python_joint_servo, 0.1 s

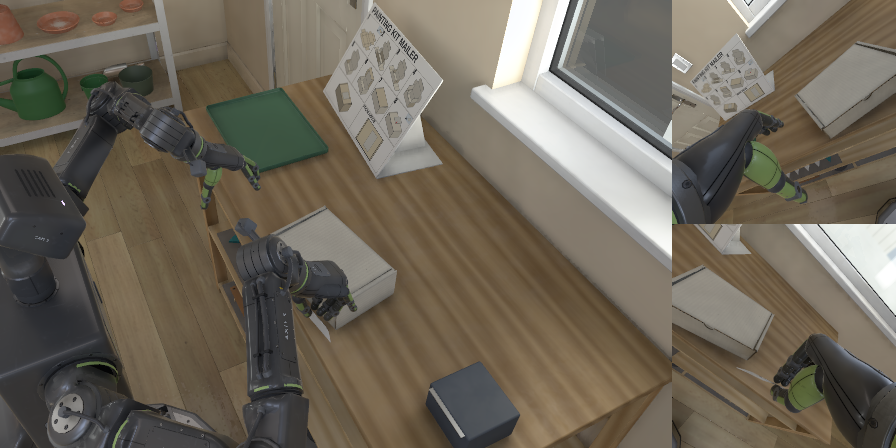R joints 118 52 -84 118 86 -88 61, 438 -176 976, -1 0 -100, 100 9 -1, 2, tips 16 25 123, 20 41 122, 4 43 124, -12 47 121, -28 90 109. L joints 109 48 -71 124 82 -104 77, 406 166 975, 1 0 -100, -100 -9 -1, 96, tips 15 12 123, 21 -105 124, 4 -106 125, -13 -107 122, -28 -105 102. Torso joints 227. Base. Camera 138 -763 1843, 34 62 -71, 88 -47 2
right.servo_j([2.052, 0.911, -1.471, 2.054, 1.497, -1.545, 1.068])
right.gripper.move(0.002)
right.move_thumb(0.016, 0.025, 0.123)
right.move_index(0.020, 0.041, 0.122)
right.move_middle(0.004, 0.043, 0.124)
right.move_ring(-0.012, 0.047, 0.121)
right.move_little(-0.028, 0.090, 0.109)
left.servo_j([1.906, 0.837, -1.237, 2.168, 1.433, -1.818, 1.352])
left.gripper.move(0.096)
left.move_thumb(0.015, 0.012, 0.123)
left.move_index(0.021, -0.105, 0.124)
left.move_middle(0.004, -0.106, 0.125)
left.move_ring(-0.013, -0.107, 0.122)
left.move_little(-0.028, -0.105, 0.102)
torso.move(0.227)
base.move(0.000, 0.000, 0.000)

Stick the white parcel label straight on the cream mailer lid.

right.move_thumb(0.015, 0.025, 0.123)
right.move_index(0.020, 0.040, 0.122)
right.move_ring(-0.012, 0.048, 0.121)
right.move_little(-0.027, 0.090, 0.109)
left.move_index(0.021, -0.106, 0.124)
left.move_ring(-0.013, -0.106, 0.122)
left.move_little(-0.028, -0.104, 0.102)
